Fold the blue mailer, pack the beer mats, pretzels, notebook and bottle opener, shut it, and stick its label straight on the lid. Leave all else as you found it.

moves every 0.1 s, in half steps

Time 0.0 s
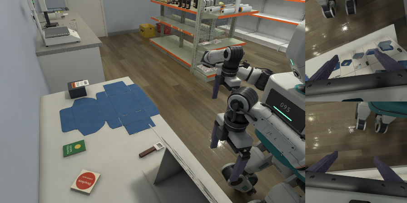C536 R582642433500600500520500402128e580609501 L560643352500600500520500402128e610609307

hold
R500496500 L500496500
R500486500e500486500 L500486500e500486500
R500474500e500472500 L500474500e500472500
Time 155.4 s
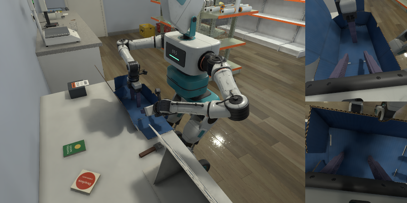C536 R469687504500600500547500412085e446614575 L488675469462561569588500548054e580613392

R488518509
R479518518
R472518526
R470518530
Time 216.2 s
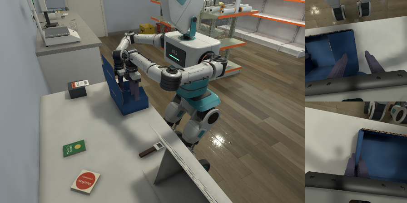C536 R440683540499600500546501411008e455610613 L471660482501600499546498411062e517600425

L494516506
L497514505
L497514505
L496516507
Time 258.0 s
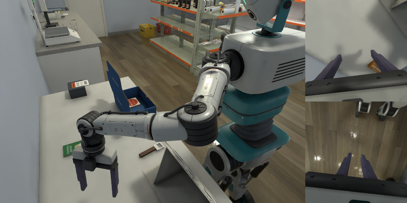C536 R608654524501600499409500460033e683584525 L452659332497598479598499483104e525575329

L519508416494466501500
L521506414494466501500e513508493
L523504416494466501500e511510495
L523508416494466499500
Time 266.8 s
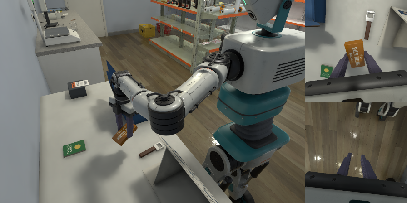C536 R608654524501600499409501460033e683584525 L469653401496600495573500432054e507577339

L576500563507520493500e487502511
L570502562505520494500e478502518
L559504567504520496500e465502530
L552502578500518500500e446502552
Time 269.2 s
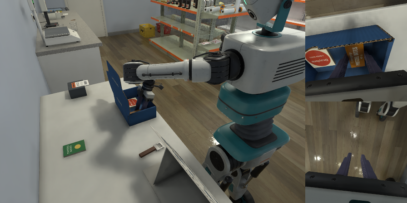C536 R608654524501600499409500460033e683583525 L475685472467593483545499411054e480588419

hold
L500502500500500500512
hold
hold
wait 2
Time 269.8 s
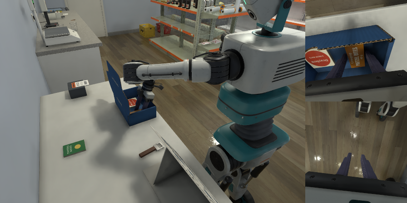C536 R608654524501600499409501460033e683584525 L475686472467593483545500411066e480588419

hold
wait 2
L504482502
L508462503502500498500
L512442503502500496500
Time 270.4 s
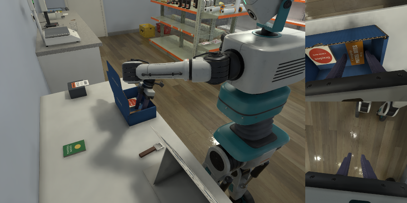C536 R608654524501600499409500460033e683583525 L476680472468593484545500411066e479587418

L514428502503500494500
L521416492505500489500
L526412479508500485500
L528430465508500483500e491468433
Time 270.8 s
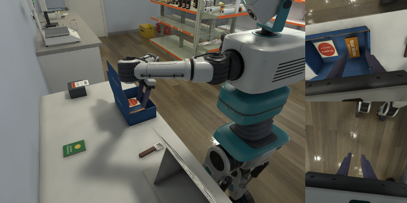C536 R608654524501600499409500460033e683583525 L481662470476596489544501410066e477580408

L529454451506500483500
L535472433506500483500
L539484418506500483500
L538492408508498483500
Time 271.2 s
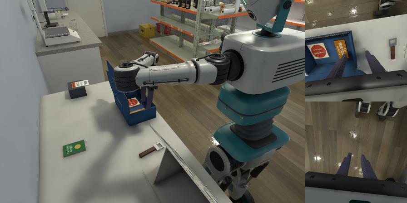C536 R608654524501600499409500460033e683584525 L489656454489599495544501410066e478577388

L536496405508498483500
L528500410504500486500
L517504415503500490500
L499508413501500494500
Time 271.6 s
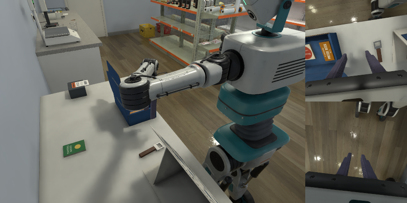C536 R608654524501600499409500460033e683584525 L494656434497600500545501410066e486577363

L480508407500500496500e565498404
L462506409500500496500e570500413
L451504418e561498434
L437504435498500502500e538496462
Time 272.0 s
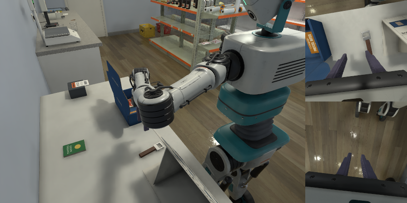C536 R608654524501600499409500460033e683584525 L485657415499600500544501410066e501576344

L427504452495500506500e518498484
L420504459495500508500e504498496
L414504460495500510500e500498500
L412502462495500511500e493500505
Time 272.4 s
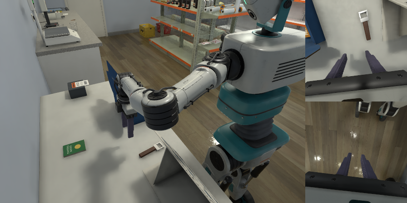C536 R608654524501600499409500460033e683583525 L466658405494600497544500410066e504576342

L411502466493500511500e489500509
L413506470493500511500e485500512
L418508477495500513500
L418508493494500515500
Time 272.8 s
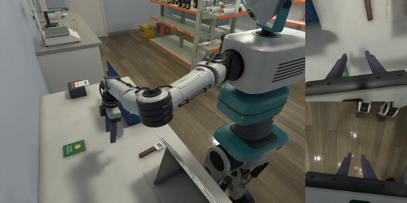C536 R608654524501600499409500460033e683584525 L447659400485599493544500410066e501576344

L415510509492500515500
L411512526492502515500
L410510536492502515500
L410510536494500515500
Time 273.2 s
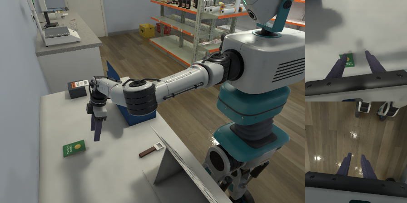C536 R608654524501600499409501460033e683584525 L427662406475596487543499410066e491576356

L412512533494500515500
L417518527494502515500
L425522524495502513500
L443520520495500510500
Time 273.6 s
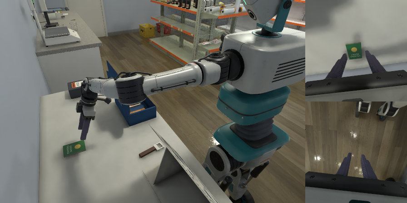C536 R608654524501600499409501460033e683584525 L410666411466593483543499410066e483577370

L462514518497500508500
L481508512499500506500
hold
hold
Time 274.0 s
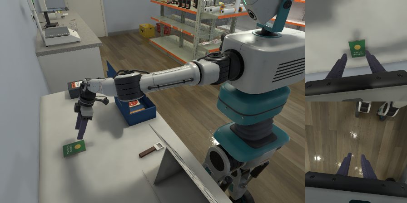C536 R608654524501600499409501460033e683584525 L406667413464591482543500410066e481578376

hold
L498506496500500500532
L495512493502500498500
L491518491503502494500
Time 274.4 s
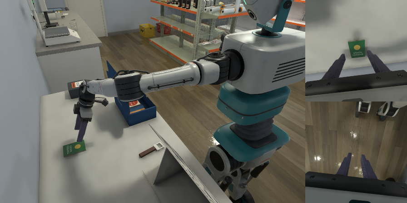C536 R608654524501600499409500460033e683584525 L405669412465592483543500410089e481579376

L487522489503502494500
L487524489503502494500
L487528489503502492500
L485530490505502492500
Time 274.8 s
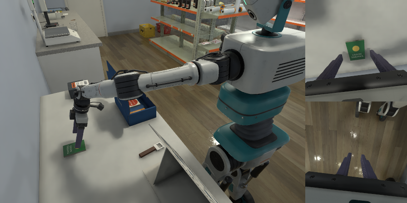C536 R608654524501600499409500460033e683584525 L402675409470594486542500409098e480580380

L485530490505502494500
L487530491
L489530493500500498500
L490530495
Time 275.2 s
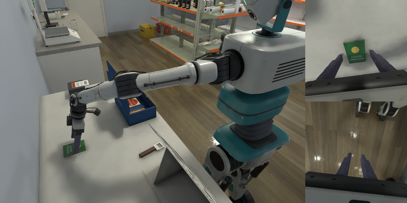C536 R608654524501600499409500460033e683584525 L399682407472595487541500409098e478583385

L490528497
L492522499
L496516500
L498508500
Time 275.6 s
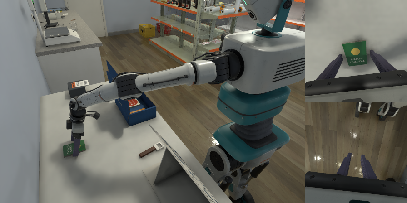C536 R608654524501600499409501460033e683584525 L398687407472595487541500409098e478587390

hold
L500500500
hold
L500500500500500500496
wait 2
L500500498500500500496
